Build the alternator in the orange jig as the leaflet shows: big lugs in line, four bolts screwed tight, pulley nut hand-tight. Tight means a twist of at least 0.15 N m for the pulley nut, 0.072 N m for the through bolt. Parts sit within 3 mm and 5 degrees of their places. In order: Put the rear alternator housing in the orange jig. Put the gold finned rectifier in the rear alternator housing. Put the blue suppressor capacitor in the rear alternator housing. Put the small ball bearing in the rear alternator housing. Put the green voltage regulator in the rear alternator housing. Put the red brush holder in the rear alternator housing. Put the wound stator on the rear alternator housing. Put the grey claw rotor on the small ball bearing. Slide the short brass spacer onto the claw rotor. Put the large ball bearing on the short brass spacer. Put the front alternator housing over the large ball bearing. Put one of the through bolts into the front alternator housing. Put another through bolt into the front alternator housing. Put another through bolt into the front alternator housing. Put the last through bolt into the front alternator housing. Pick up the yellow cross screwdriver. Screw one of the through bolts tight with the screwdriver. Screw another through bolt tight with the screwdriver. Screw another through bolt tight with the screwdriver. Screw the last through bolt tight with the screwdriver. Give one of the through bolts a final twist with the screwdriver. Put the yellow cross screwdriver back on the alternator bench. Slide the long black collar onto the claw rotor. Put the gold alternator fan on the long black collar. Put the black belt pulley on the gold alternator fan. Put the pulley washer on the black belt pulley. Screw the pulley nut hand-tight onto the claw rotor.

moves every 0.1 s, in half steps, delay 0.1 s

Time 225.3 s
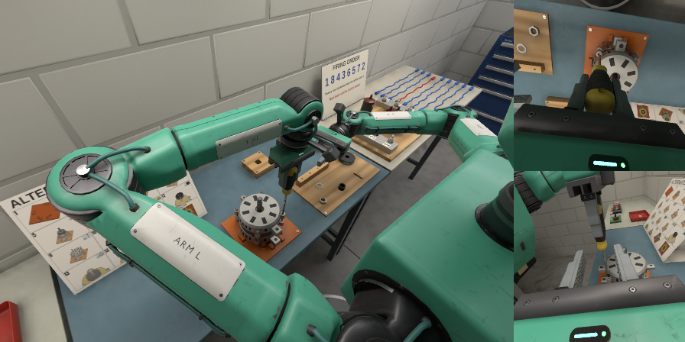C545 R538616378432505427426500568043e668614422 L521618358500600501421500439031e445566305

L499478496499496501500
L497458494499484501500e506470492
L490462490499448501500e502466482
L485484484500412500500e496474473
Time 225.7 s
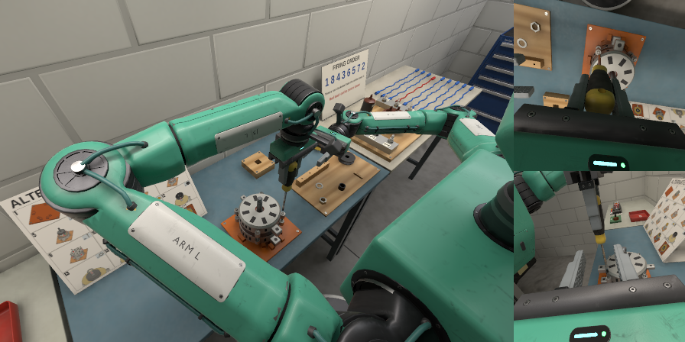C545 R537616378432505426426500568043e668614422 L520613357499600500433499426031e445561303

L482496481500396500500e494474467
L482498481500392500500e495472466
L481498483501392501500e495474466
L483498483501392501500e496472465
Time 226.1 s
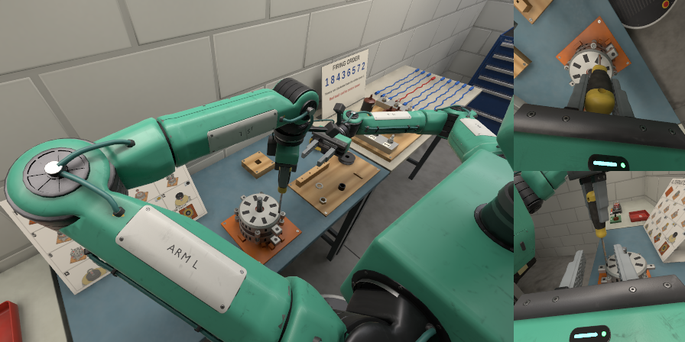C545 R537616378432505427426500568043e668614422 L516612354500600499505499400031e444555296

L482498481501392501500e498474466
L482498481501394501500e498476466
L481498483501392501500e499476465
L482498484501392499500e502476465
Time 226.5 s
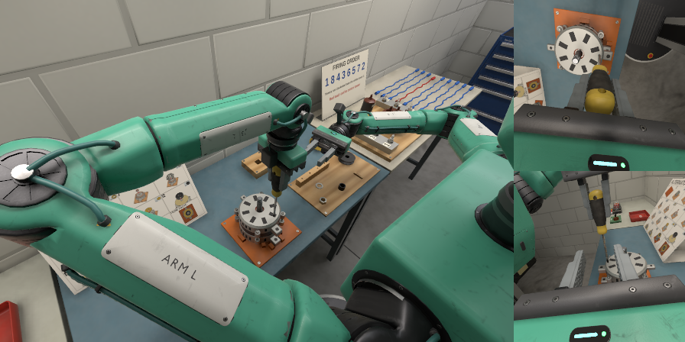C545 R537616378432505427426500568043e668614422 L512612351500600499568499427031e444550290

L483498483500392500500e504474466
L482498481501392501500e505474468
L482498481501392501500e505474468
L482498481500392500500e508474468
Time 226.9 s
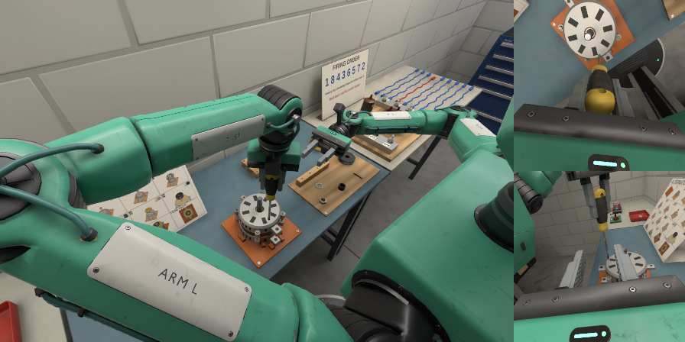C545 R537616378432505427426500568043e668614422 L508612347501600500600499509031e445543280

L482498484500392500500e509474469
L482498484501392501500e511474471
L482496481501392501500e512474469
L482498481500392500500e513474471
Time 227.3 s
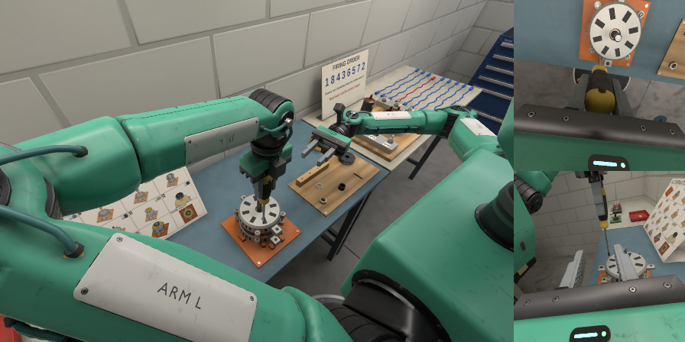C545 R537616378432505427426500568043e668614422 L505612344501600500570499571031e446539275

L482504481500392500500e513476473
L483510483500400503500e513478479
L489508488499438501500e510486490
L497502497500478500500e504496499
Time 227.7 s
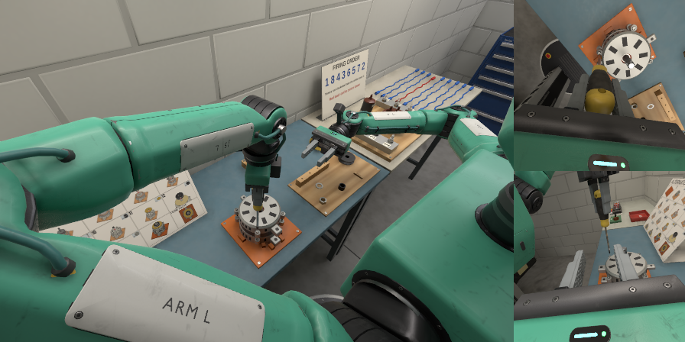C545 R537616378432505427426500568043e668614422 L501614341500600500504500600031e449533268

hold
hold
L502498496500500500500
hold
L501502499
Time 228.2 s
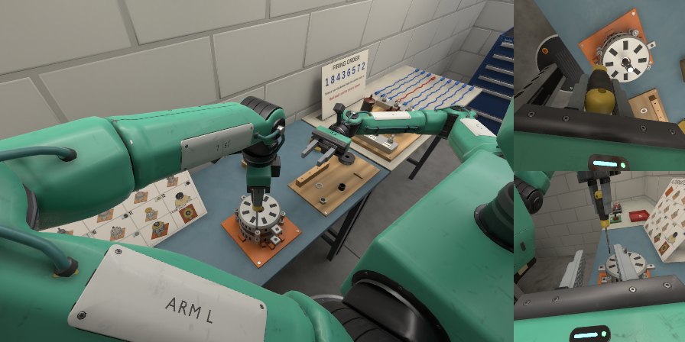C545 R537616378432505427426500568043e668614422 L501614341500600500500500600031e450533268

L503510500
L504514499
L503512497
L500508497500518500500
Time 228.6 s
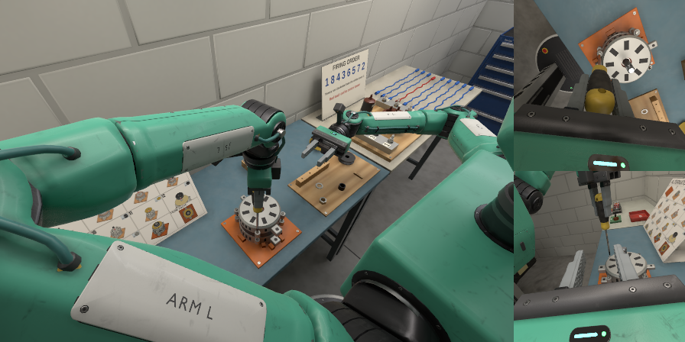C545 R537616378432505427426500568043e668614422 L501616341500600500500500600031e450533269

L500504497500550500500
L500504497499572499500
L500504497499580499500e481528510
L500504497499582499500
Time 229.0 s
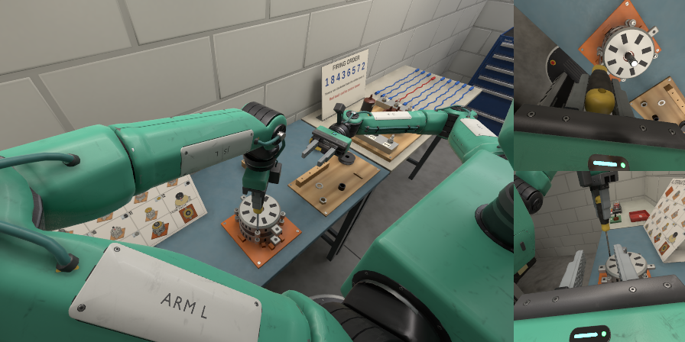C545 R537616378432505427426500568043e668614422 L501617341500600500537500593031e446538270

L502504496499582499500
L502504496499582499500
L502504496499582499500e486526508
L500504497499584499500
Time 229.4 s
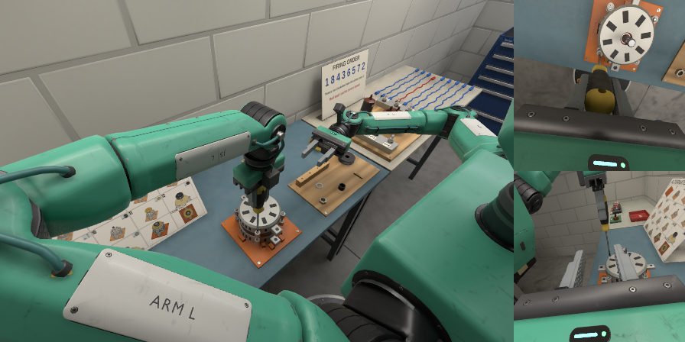C545 R537616378432505427426500568043e668614422 L501617341500600500583500556031e443543272

L500504497499582499500
L500504497499588499500e487526507
L502504496499600499500
L502504496499610499500
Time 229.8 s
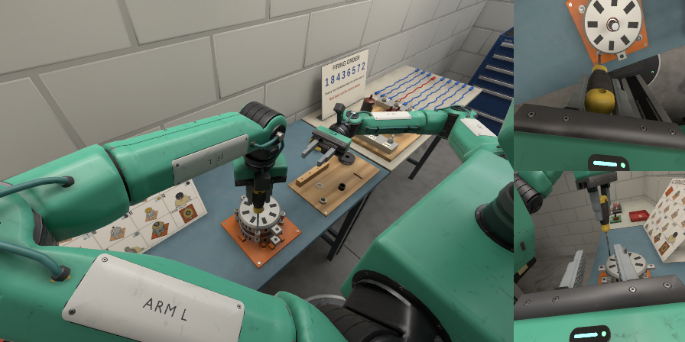C545 R537616378432505427426500568043e668614422 L501617341500600499600500505031e441547273

L500504497499612499500e486530508
L500504497499614499500
L500504497499612499500
L500504497499614499500e489530508
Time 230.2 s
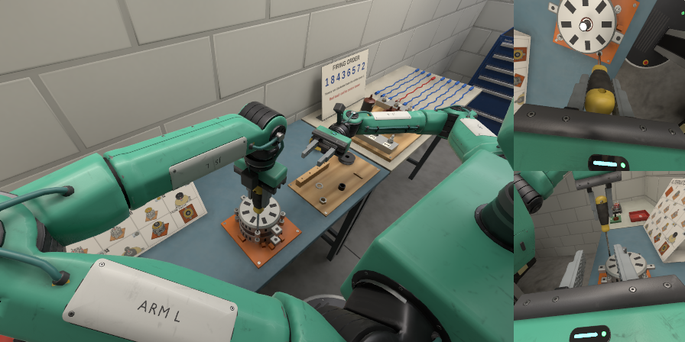C545 R537616378432505427426500568043e668614422 L501617341499600500572500431031e439553274

L500504497499614499500
L502502496499614499500e490526507
L502502496499612499500
L500502497499612499500
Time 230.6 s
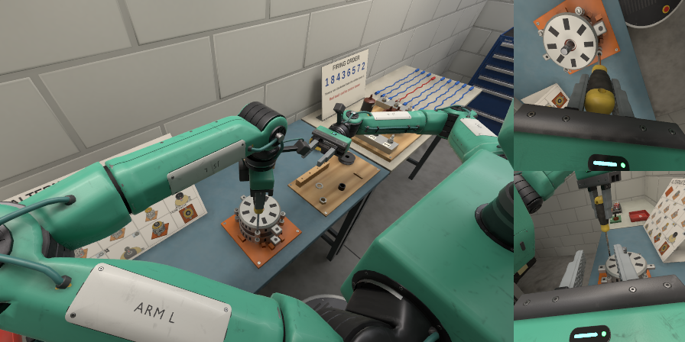C545 R537616378432505427426500568043e668614422 L501617341499600500497500400031e437559275

L500502497500612500500e494528508
L500502497500612500500
L500502497500614500500e494524506
L500502497500612500500
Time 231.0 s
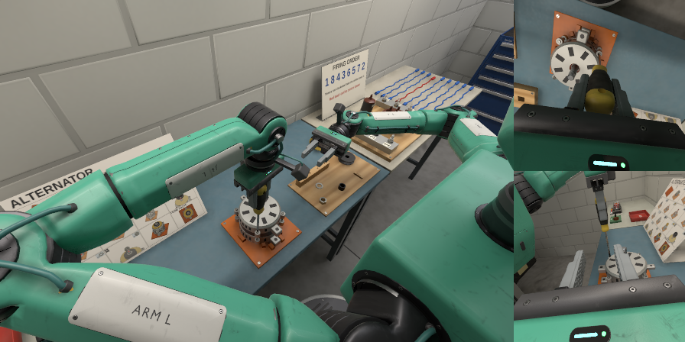C545 R537616378432505427426500568043e668614422 L501617341500600501425500434031e435564276

L500502497500612500500e496524507
L500498497500586500500
L501490499
L501486499500480500500
